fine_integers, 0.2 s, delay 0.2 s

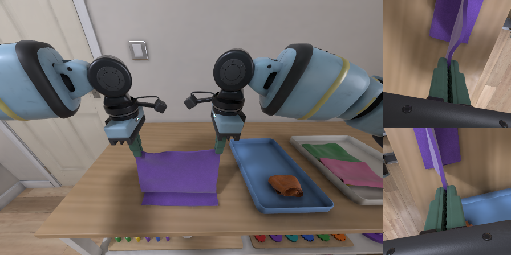R 518 -78 963, 4 2 -100, 100 2 4, 2. L 517 155 951, 4 -2 -100, -100 -2 -4, 3. Base. Head 0 32. Camera 240 0 1206, 85 0 -53, 0 -100 0
51760,-7766,96309,21907,22317,575,250,51722,15506,95136,-22296,21938,-582,257,0,0,0,-1,5589

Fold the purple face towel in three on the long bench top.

55059,-7658,99990,21548,21961,1306,0,54666,15594,98796,-21920,21579,-1380,0,8,-14,-1,0,5594
